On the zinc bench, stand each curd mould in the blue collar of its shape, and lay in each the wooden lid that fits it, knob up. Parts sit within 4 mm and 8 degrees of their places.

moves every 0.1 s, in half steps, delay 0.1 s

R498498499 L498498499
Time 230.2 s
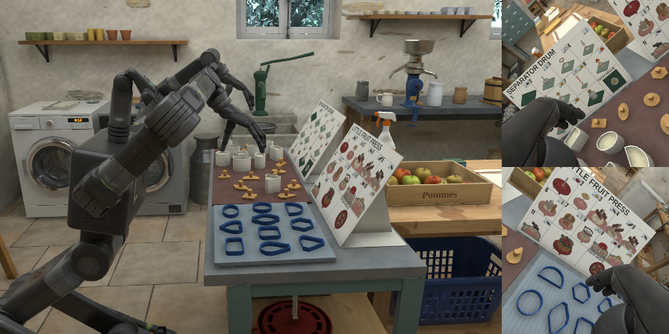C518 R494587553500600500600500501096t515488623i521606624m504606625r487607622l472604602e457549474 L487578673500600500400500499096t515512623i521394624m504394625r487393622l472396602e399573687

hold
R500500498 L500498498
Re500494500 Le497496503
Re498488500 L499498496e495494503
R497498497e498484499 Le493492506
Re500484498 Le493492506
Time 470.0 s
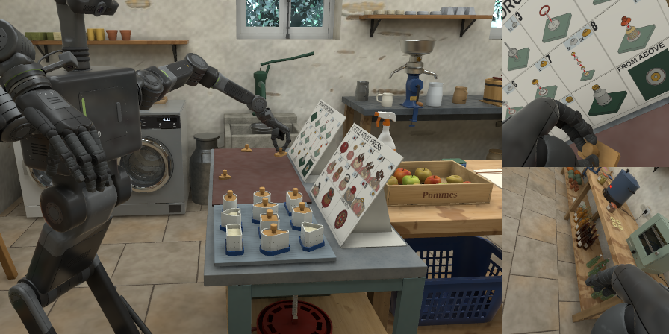C518 R430557406500600500589500455096t515488623i521606624m504606625r487607622l472604602e337539401 L532623678500600500402500478010t515465624i524441625m506441624r490458556l478458551e442535654

L478468396500538500500
L477470394500540500500
L477474392498540500500
L477476392498540500500
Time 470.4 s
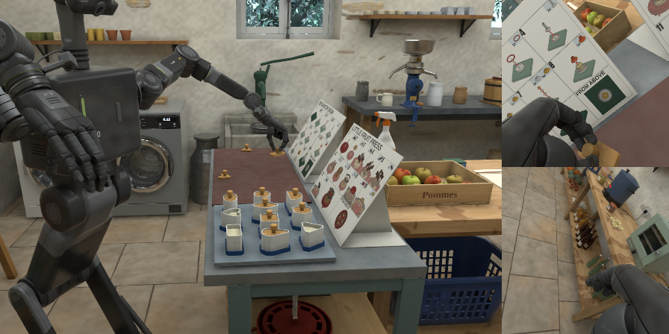C518 R430557406500600500589500455096t515488623i521606624m504606625r487607622l472604602e338539401 L527617657500600501400500504010t515465624i524441625m506441624r490458556l478458551e435529655

L477478394498538500500
L477480394498538500500
L475484395498540500500
L475486393498540500500
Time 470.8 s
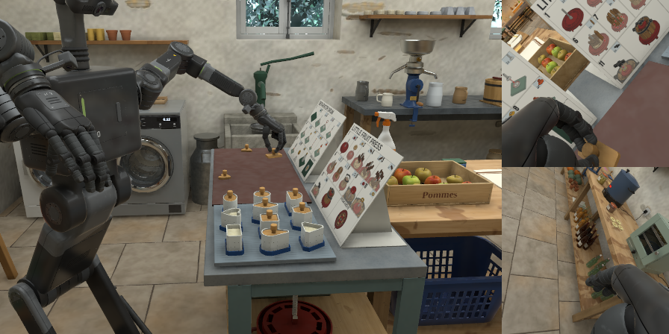C518 R430557406500600500589500455096t515488623i521606624m504606625r487607622l472604602e338539401 L522613636501600501405500531010t515465624i524441625m506441624r490458556l478458551e432528655

L477488394500538500500
L477492394500540500500
L478496396498540500500
L477498394498538500500
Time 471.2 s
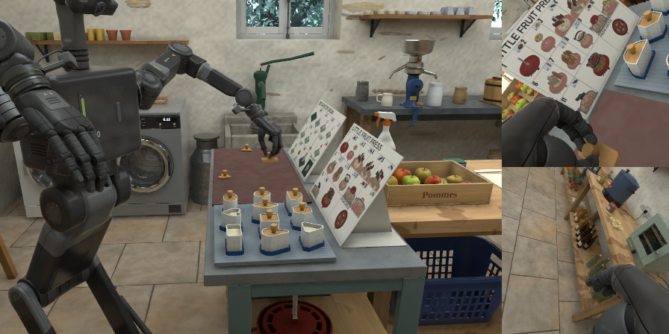C518 R430557406500600500589500455096t515488623i521606624m504606625r487607622l472604602e338539401 L516611612501600500419501559010t515465624i524441625m506441624r490458556l478458551e433529655

L477498394500538500500
L475498395500538502500
L475498395498540500500
L475500395498540500500
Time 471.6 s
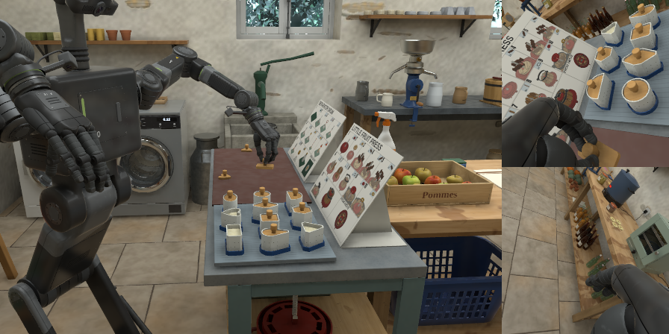C518 R430557406500600500589500455096t515488623i521606624m504606625r487607622l472604602e338539401 L512611594501600500435500576010t515465624i524441625m506441624r490458556l478458551e440534654

L478500396500538500500
L478500396500538500500
L475498395498538500500
L476498397498538500500
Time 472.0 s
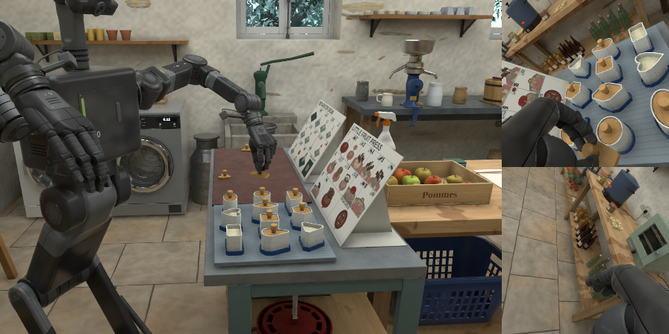C518 R430557406500600500589500455096t515488623i521606624m504606625r487607622l472604602e338539401 L507611573501600500459501591010t515465624i524441625m506441624r490458556l478458551e451542651

L475498395500540500500
L475500395500540500500
L478498396498538500500
L478498398498538500500
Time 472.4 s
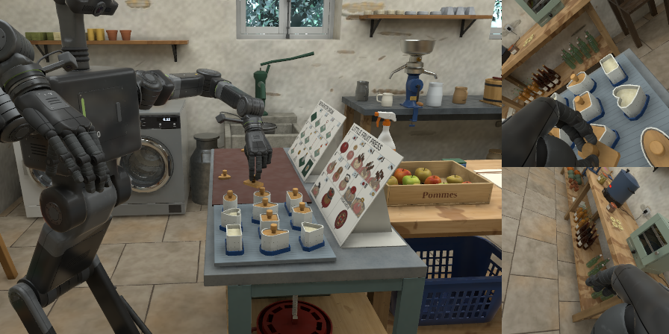C518 R430557406500600500589500455096t515488623i521606624m504606625r487607622l472604602e338539401 L501611551501600499486501599010t515465624i524441625m506441624r490458556l478458551e466555642

L476498397500538500500
L476500397500538500500
L476498397500538500500e567544407
L476500397500540500500e562536402
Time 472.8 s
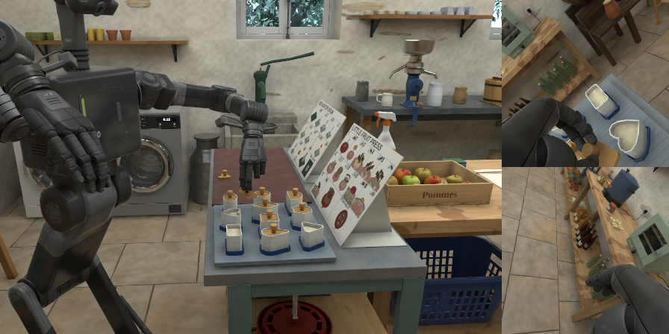C518 R430557406500600500589500455096t515488623i521606624m504606625r487607622l472604602e338539401 L497611530500600499513501599010t515465624i524441625m506441624r490458556l478458551e480567625

L475502399500538500500
L476508403498536500500
L477512411498534500500
L481520426500528500500
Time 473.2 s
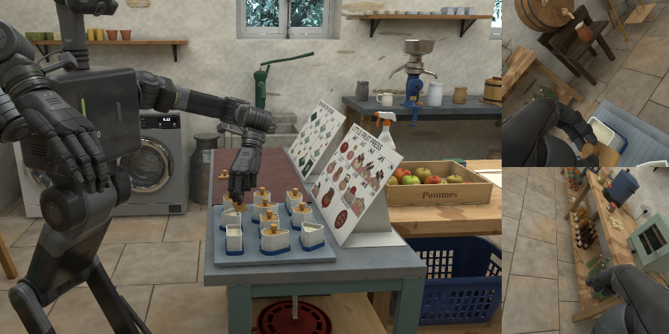C518 R430557406500600500589500455096t515488623i521606624m504606625r487607622l472604602e338539401 L492612510499600499538501592010t515465624i524441625m506441624r490458556l478458551e489573604

L486528444500522498500
L492532469498512499500
L495532489
L499520502500500500500
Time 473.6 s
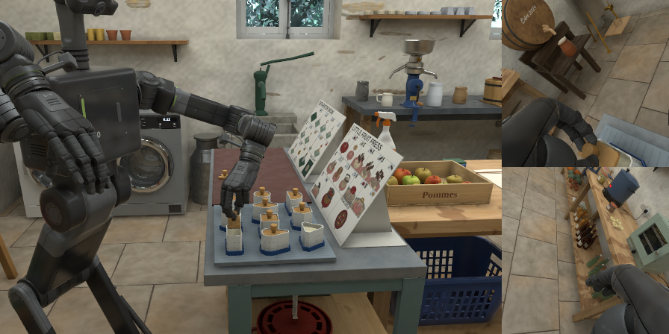C518 R430558405500600500589500455096t515488623i521606624m504606625r487607622l472604602e338539401 L489618499499600499550501586010t515465624i524441625m506441624r490458556l478458551e491577595

hold
hold
hold
hold
hold
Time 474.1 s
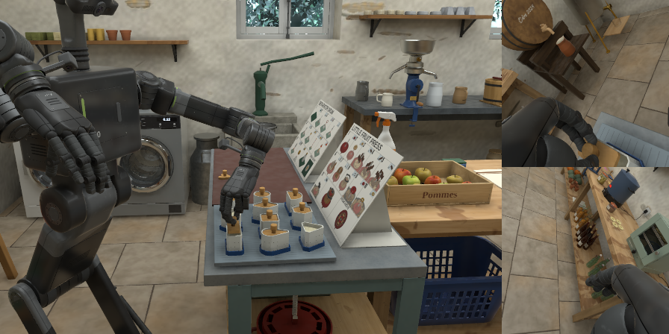C518 R430557405500600500589500455096t515488623i521606624m504606625r487607622l472604602e337539401 L489620499499600499550501586010t515465624i524441625m506441624r490458556l478458551e490578595

L501498504
L500498506
L500498506
hold
hold
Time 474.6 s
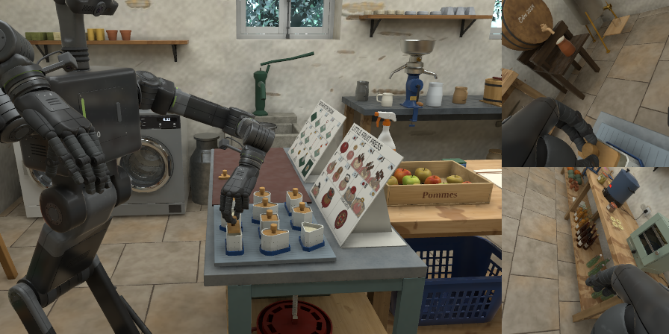C518 R430557406500600500589500455096t515488623i521606624m504606625r487607622l472604602e337539401 L489620500500600499550501586010t515465624i524441625m506441624r490458556l478458551e490578595

L501498506
L502500508
L500502508
L499504504
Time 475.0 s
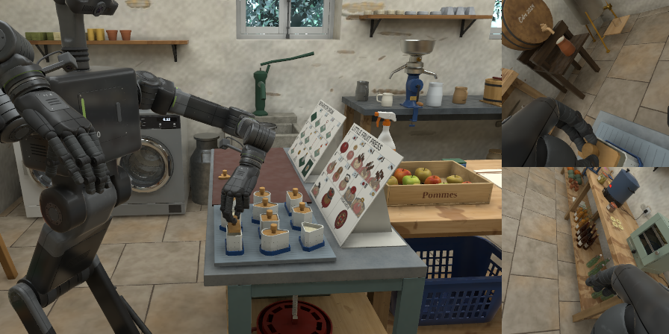C518 R430557406500600500589500455096t515488623i521606624m504606625r487607622l472604602e337539401 L489620501500600499550501586010t515465624i524441625m506441624r490458556l478458551e490578596

L499508504
L500512502
L500516502m500505499r499499500
L500516502
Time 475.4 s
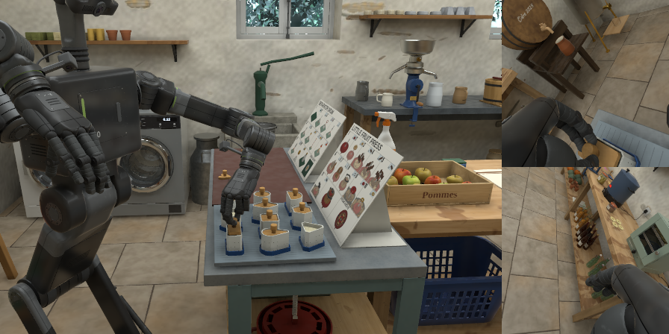C518 R430557406500600500589500455096t515488623i521606624m504606625r487607622l472604602e337539401 L489623501499600499550501586010t515465624i524441625m506440625r490457556l478458551e490579596

L499514502
L499508502
L500504502
hold
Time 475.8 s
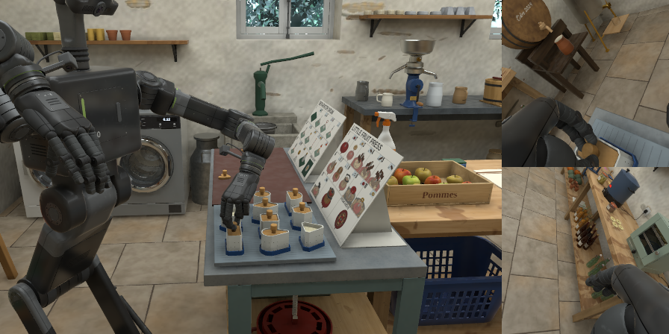C518 R430557406500600500589500455096t515488623i521606624m504606625r487607622l472604602e338539401 L489625501500600499550501586011t515466624i525441625m507440625r490457556l478458551e489580596

hold
Lt501491497i499505498m500504498
Lt500497499i500502499m500501499
Lt500501500i500499500m500499500
Lt500501500i500499500m500499500
Lt500502500i500498500m500498500
Lt500502500i500498500m500498500
Li500498500m500498500
Lm500497500r500501501l500501501
L499494502t500503500i499497500m500496500r500502504l500500503
L499478502t500504500i499496500r500501503l501502505
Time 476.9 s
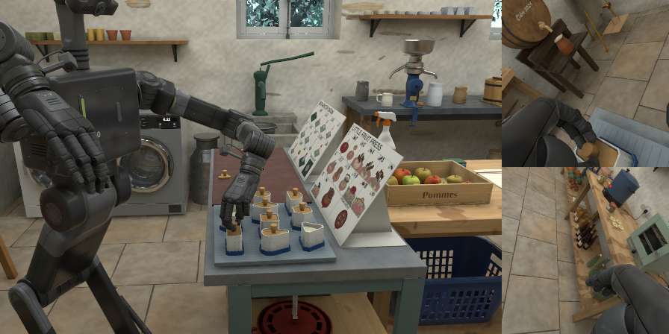C518 R430557406500600500589500455096t515488623i521606624m504606625r487607622l472604602e338539401 L489625501499600499550501586017t515469624i525437625m507436625r490458557l478459552e489580596

L502458508r500501507l501501503e508478508
L513452534500490500500l501502504e503468536
L525458566500480500500t500504501i500497501m500497500r500501505
L534470593500472500500t500505501i500496501m500496500r500500502
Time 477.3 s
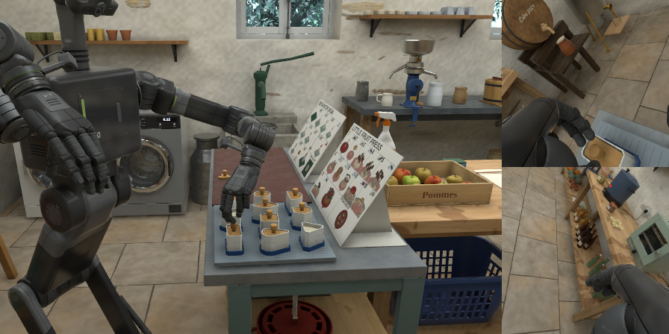C518 R430558405500600500589500455096t515488623i521606624m504606625r487607622l472604602e338539401 L491618505500600499547501588024t515472624i524433625m507433625r490460564l479461557e489574603

L536482609500468500500r500500501l500500502
L532492611500464500500i500498500r500500501
L529496614500464502500
L525498615500464500500
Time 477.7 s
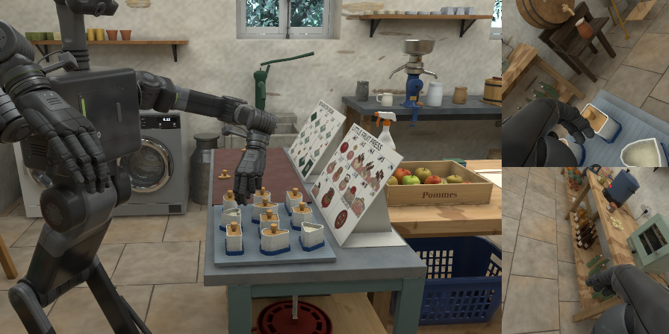C518 R431557406500600500589500455096t515488623i521606624m504606625r487607622l472604602e338539401 L498615526500600499525501597032t515477625i524430626m507429625r490460566l478461559e480568625

L521498614500464500500
L514500614500464500500
L513498616500462500500
L507498616502462500500
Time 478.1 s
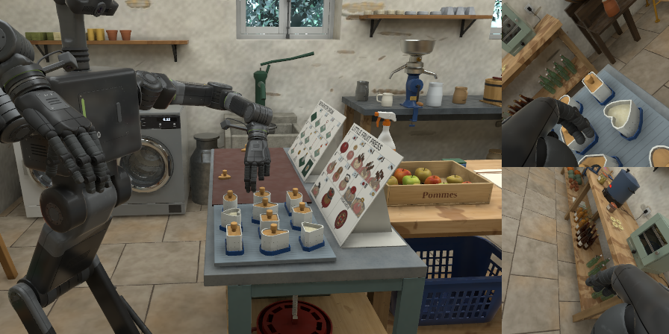C518 R430557406500600500589500455096t515488623i521606624m504606625r487607622l472604602e338539401 L502614550500600499499501600033t515477625i524429626m507429625r490460566l478461560e464555643

L500500615502462501500
L496500614500462502500
L492500615500462500500e413418532
L488500615500462500500
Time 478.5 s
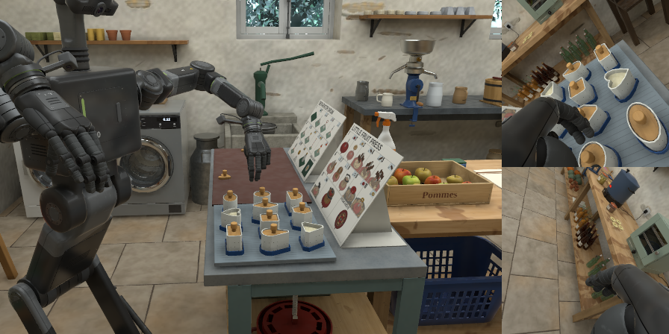C518 R430557406500600500589500455096t515488623i521606624m504606625r487607622l472604602e338539401 L502614577501600499469501595033t515477625i524429626m507429625r490460566l478461560e447537652

L481500612500462500500
L477498613502462501500
L473498612502462501500
L468500611500462502500
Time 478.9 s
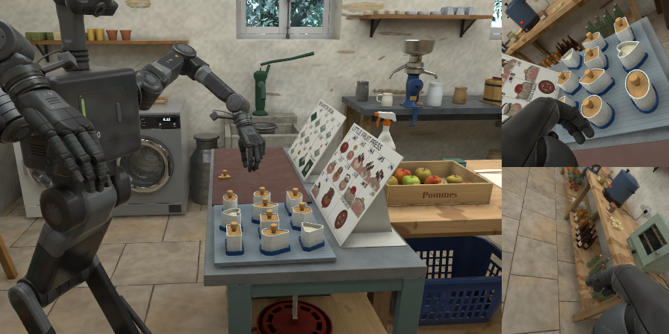C518 R430557406500600500589500455096t515488623i521606624m504606625r487607622l472604602e338539401 L497614597501600500447501585033t515477625i524429626m507429625r490460566l478461560e429525655

L463500608500464500500
L459500605502464500500
L454502602502464501500
L451506599500464502500
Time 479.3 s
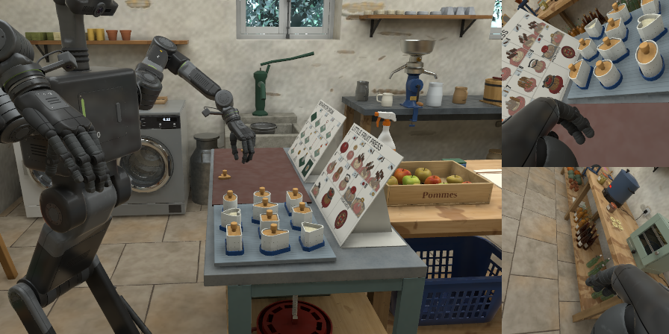C518 R430557406500600500589500455096t515488623i521606624m504606625r487607622l472604602e338539401 L489614619501600500427501568033t515477625i524429626m507429625r490460566l478461560e410522654

L448512598500466502500
L451524591500468500500
L454534578502472501500
L467546556502480501500
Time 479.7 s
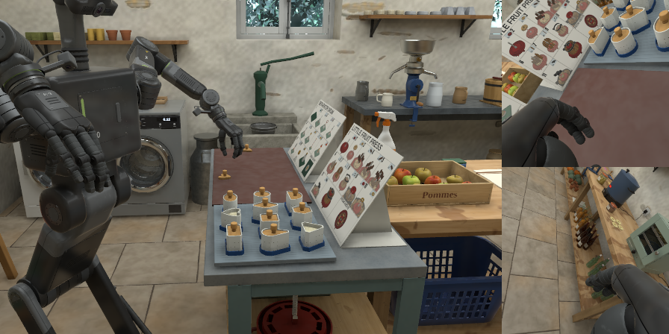C518 R430557406500600500589500455096t515488623i521606624m504606625r487607622l472604602e338539401 L477619641501600500412501547033t515477625i524429626m507429625r490460566l478461560e396526653

L478550534500488502500
L491548515
L499536504
L502520500502500500500e509506504
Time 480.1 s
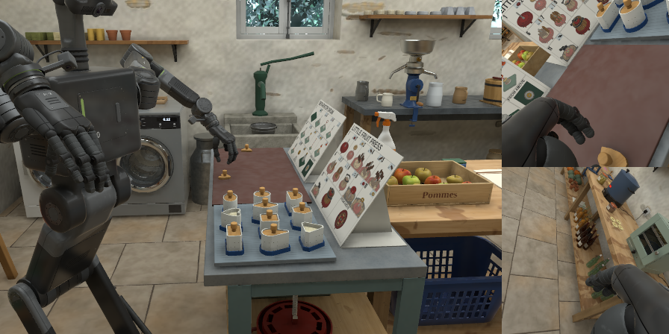C518 R430557406500600500589500455096t515488623i521606624m504606625r487607622l472604602e338539401 L474628645500600500409500542033t515477625i524429626m507429625r490460566l478461560e394532654

Le504498501
hold
hold
hold
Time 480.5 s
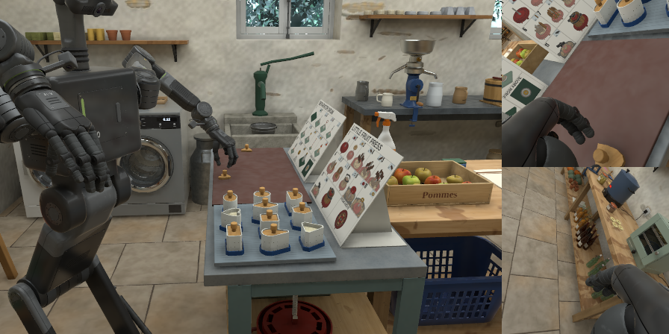C518 R430557406500600500589500455096t515488623i521606624m504606625r487607622l472604602e338539401 L474630645500600500409500542033t515477625i524429626m507429625r490460566l478461560e395532654

hold
hold
L503500495
hold
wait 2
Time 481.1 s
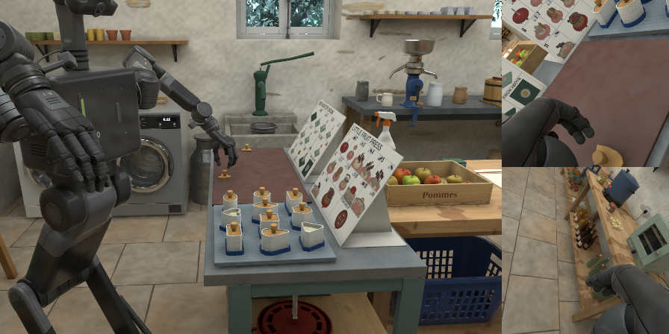C518 R430557406500600500589500455096t515488623i521606624m504606625r487607622l472604602e338539401 L474630645500600500409500542033t515477625i524429626m507429625r490460566l478461560e396532654

L502504501
L501512504
L501520504
L500524502t500496500i500504500m500503500
L502524500t500490500i500509500m500508500
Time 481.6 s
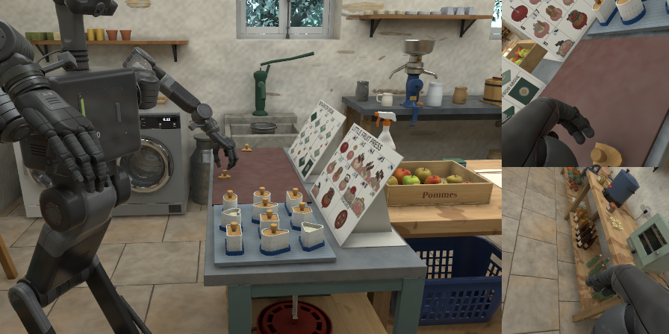C518 R430557406500600500589500455096t515488623i521606624m504606625r487607622l472604602e338539401 L474634646500600500409500542031t515476625i524430626m507430625r490460566l478461560e396535655

L502522500t500487500i500513500m500512500
L504516499t500496500i500504500m500503500
L502512500t501493498i499504499m499503499r500500499l501500499
Lt501489496i499505498m499504498r500500497l501500497
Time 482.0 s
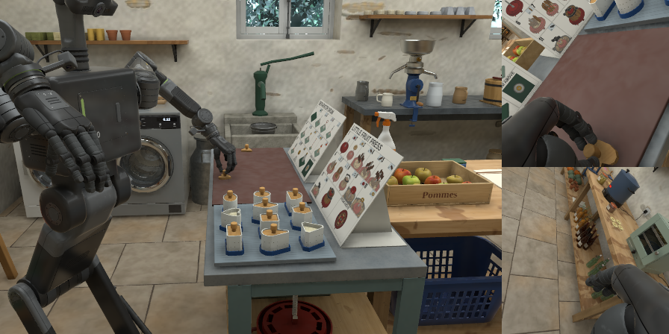C518 R430557406500600500589500455096t515488623i521606624m504606625r487607622l472604602e338539401 L475637646500600500409500542013t515467625i524439626m506438625r490460566l478461560e397538656

Lt502485495i499509497m499508497
Lt501491497i499506498m500505498r500500497l501500497
Lt501492498i499506498r500500497l501499497
hold
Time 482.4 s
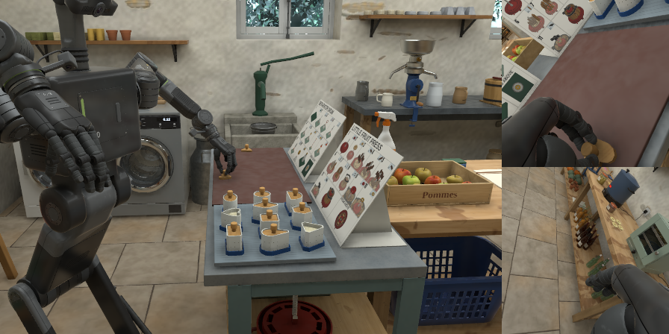C518 R430557406500600500589500455096t515488623i521606624m504606625r487607622l472604602e338539401 L475638646500600500409500542010t515465624i524440625m506440625r490460562l479461556e397538656

Lt501491497r500500497l500500498
Lt501490497r500499497l500500498
L501498498l500500498
L501490498i499506498r500499498l500499498
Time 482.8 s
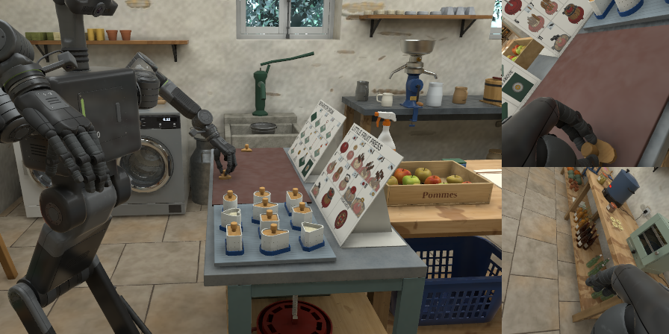C518 R430557406500600500589500455096t515488623i521606624m504606625r487607622l472604602e338539401 L475638646500600500409500542010t515465624i524440625m506440625r490460559l479460553e397538656

L501478498t501490497m500505498r500499498
L502462500l500499499
L500454500t501489497i498507498r500499499l500499499
L501452498r500499499
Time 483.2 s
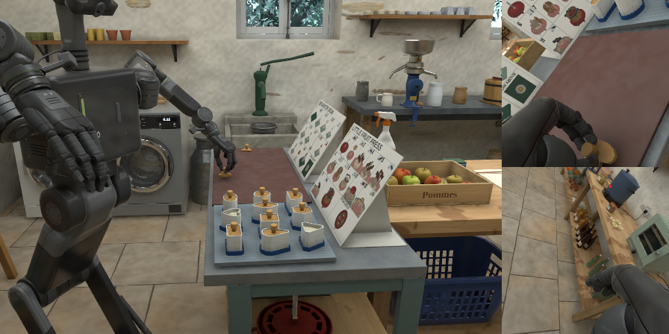C518 R430557406500600500589500455096t515488623i521606624m504606625r487607622l472604602e338539401 L475631646500600500409500542010t515465624i524440625m506440625r490458557l478459551e395533655

L501460498
L501476498
L502490500t501488496m500506498r499499499
hold
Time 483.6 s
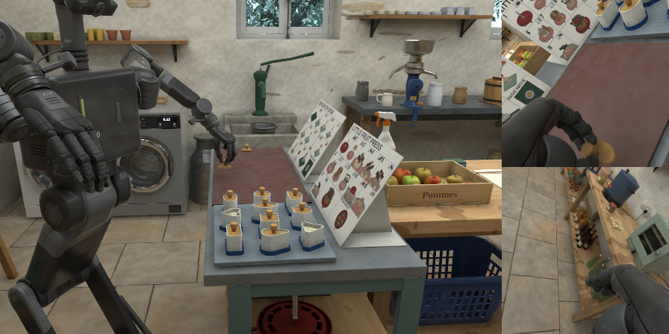C518 R430557406500600500589500455096t515488623i521606624m504606625r487607622l472604602e338539401 L474626646500600500409500542010t515465624i524440625m506440625r490458556l478459551e394530654

Lt501487496
hold
L502496493500504500500
L502490483500510500500e502494500
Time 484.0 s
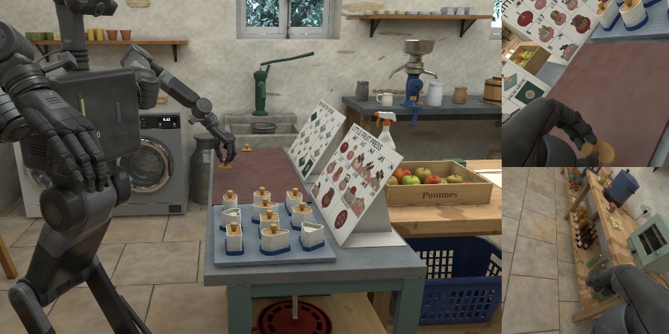C518 R430557406500600500589500455096t515488623i521606624m504606625r487607622l472604602e338539401 L474626646500600500409500542010t515465624i524440625m506440625r489457556l478459551e394530654

L505484470500518500500
L506478459500526500500
L508474449500534500500
L509472444500538500500
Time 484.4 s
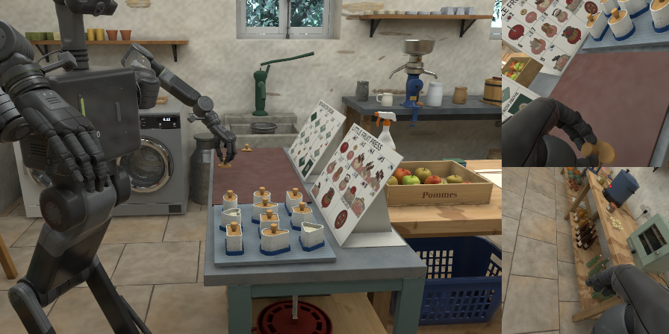C518 R430557406500600500589500455096t515488623i521606624m504606625r487607622l472604602e338539401 L475623640501600500416500555010t515465624i524440625m506440625r489457556l478459551e395529654

L508474440500540500500
L508476440500538502500
L508476440499538502500
L508478442498540500500
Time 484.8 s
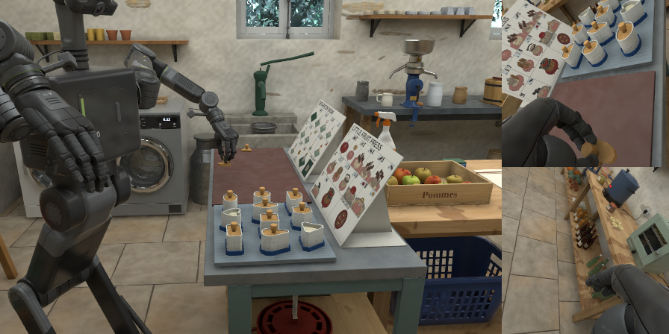C518 R430557406500600500589500455096t515488623i521606624m504606625r487607622l472604602e338539401 L476618628500600501434500576010t515465624i524440625m506440625r489457556l478459551e399529655

L508480440498540500500
L508482440500538500500
L508486442500538500500
L508486440500540500500
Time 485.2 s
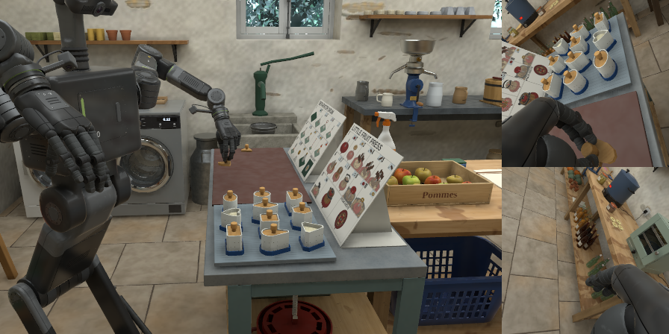C518 R430557406500600500589500455096t515488623i521606624m504606625r487607622l472604602e338539401 L478614616500600500458500591010t515465624i524440625m506440625r489457556l478459551e406531656

L508488442500540500500
L508490442499538502500
L508492440499538502500
L508494440500540500500
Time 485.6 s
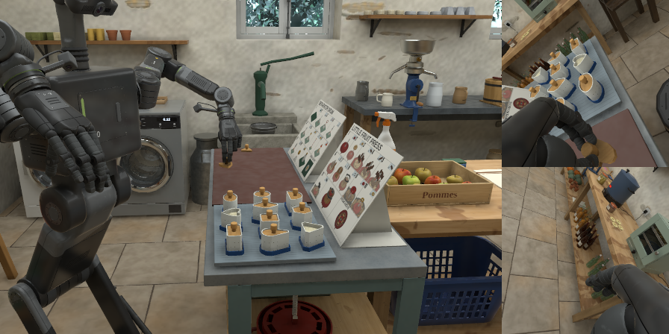C518 R430557406500600500589500455096t515488623i521606624m504606625r487607622l472604602e338539401 L479612604500600500485500599010t515465624i524440625m506440625r489457556l478459551e417533658

L508496440500540500500
L508496440500538500500
L508498440500538502500
L508498440500538500500
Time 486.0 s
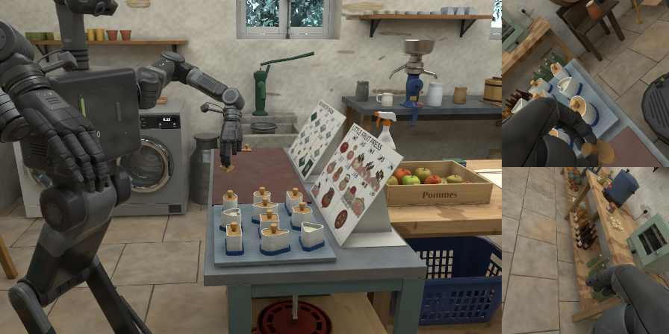C518 R430557406500600500589500455096t515488623i521606624m504606625r487607622l472604602e338539401 L480611592500600500513500599010t515465624i524440625m506440625r489457556l478459551e430538657

L508500442500538500500
L508498442498538500500
L508498442500540502500
L508498440500540500500
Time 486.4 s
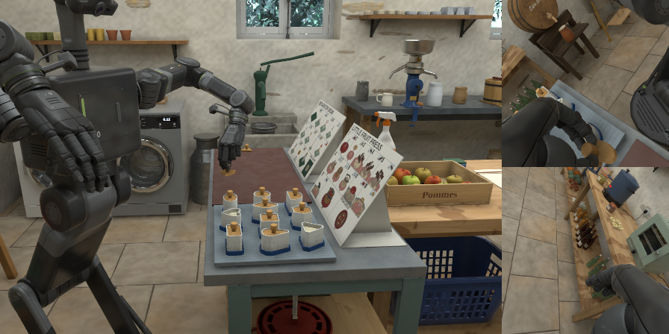C518 R430557406500600500589500455096t515488623i521606624m504606625r487607622l472604602e338539401 L481611580499600500539500592010t515465624i524440625m506440625r489457556l478459551e445543653

L508500440500540500500
L508500440500538500500
L508498440500538500500
L508498442500538500500
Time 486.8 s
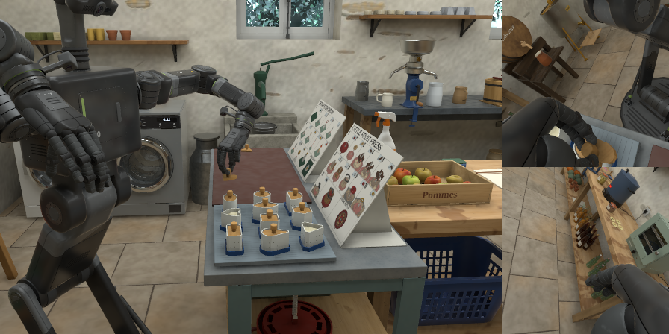C518 R430557406500600500589500455096t515488623i521606624m504606625r487607622l472604602e338539401 L483611568499600500563500577010t515465624i524440625m506440625r489457556l478459551e461550646

L508498442500540500500
L508500440500540500500
L506500441500538500500
L506500443502538500500
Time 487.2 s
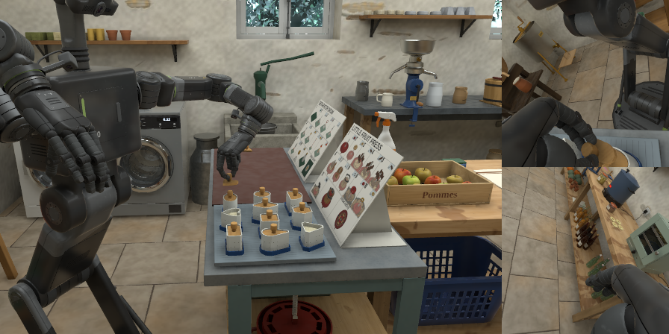C518 R430557406500600500589500455096t515488623i521606624m504606625r487607622l472604602e338539401 L484611556499600501582500557010t515465624i524440625m506440625r489457556l478459551e475556633

L506500443502538500500
L506500443500538500500
L506502443500538500500
L506504443500540500500
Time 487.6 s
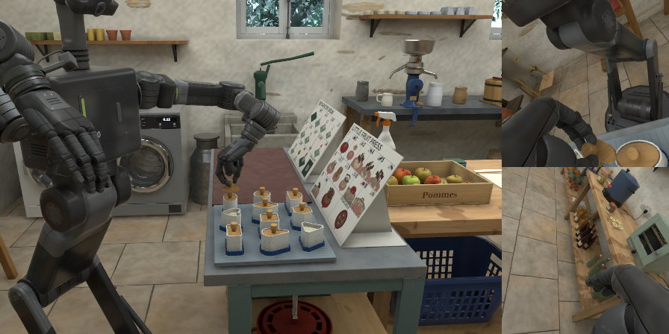C518 R430557406500600500589500455096t515488623i521606624m504606625r487607622l472604602e338539401 L486611545499600501595500533010t515465624i524440625m506440625r489457556l478459551e486560618

L504508443500538500500
L505512447500536500500e533508419
L505516453500532500500
L505520462500528500500
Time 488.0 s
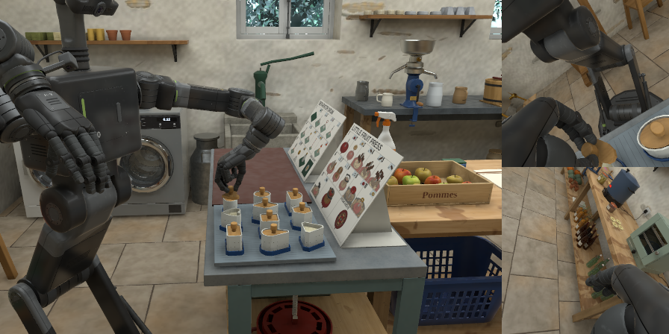C518 R430557406500600500589500455096t515488623i521606624m504606625r487607622l472604602e338539401 L487614533499600502600500507010t515465624i524440625m506440625r489457556l478459551e493563602

L501526473500520500500
L501530487500510498500
L500526498t500488496i499508497m500507497
hold
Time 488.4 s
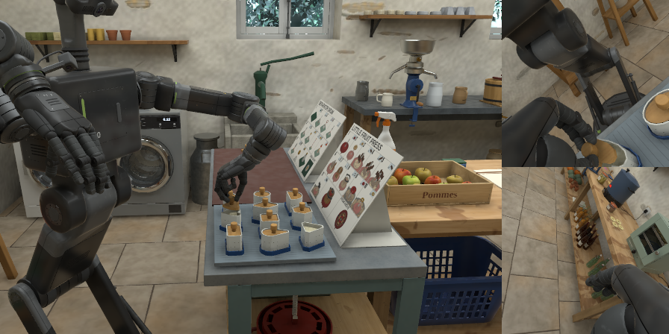C518 R431557405500600500589500455096t515488623i521606624m504606625r487607622l472604602e338539401 L487619528500600502600500495010t515465624i524440625m506440625r489457556l478459551e494566596

hold
L500498502500500500500
hold
hold
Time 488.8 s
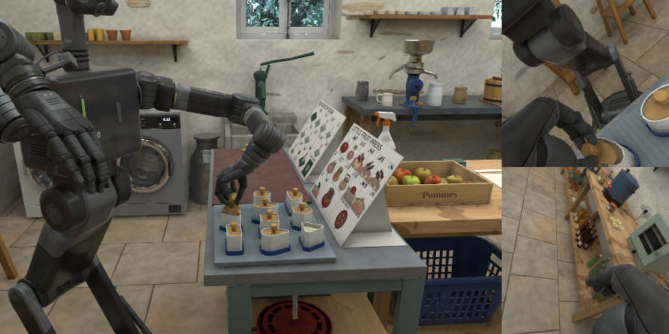C518 R430557406500600500589500455096t515488623i521606624m504606625r487607622l472604602e338539401 L487620528500600502600500495009t514465624i524441625m507440625r489457556l478459551e494566595

hold
hold
L497498505t502488496i498506498
L498498507
hold
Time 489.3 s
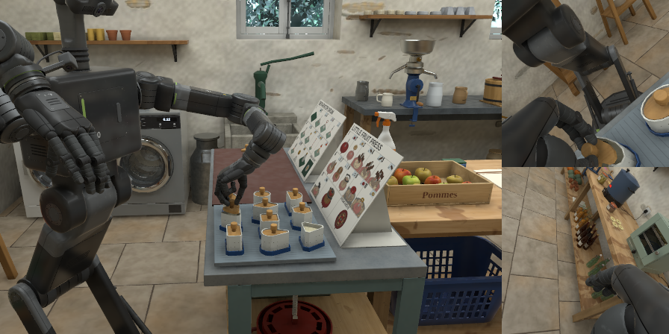C518 R430557406500600500589500455096t515488623i521606624m504606625r487607622l472604602e338539401 L487620528500600502600500495010t514465624i524441625m507440625r489457556l478459551e494566596

hold
hold
L499500502
L499500504500498500500
L500502506
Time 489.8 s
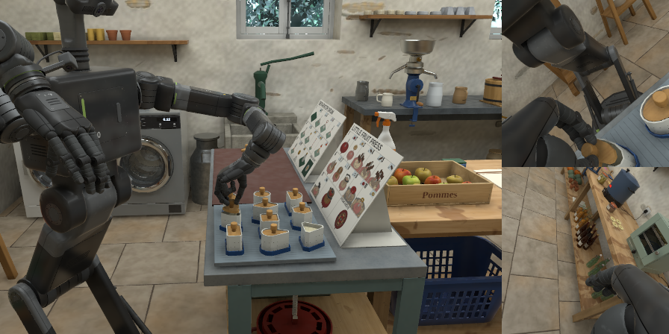C518 R430557406500600500589500455096t515488623i521606624m504606625r487607622l472604602e338539401 L487620529500600502600500495010t515465624i524441625m507440625r489457556l478459551e494566596

L501504506500498498500
L501508504
L499512502
L498514500
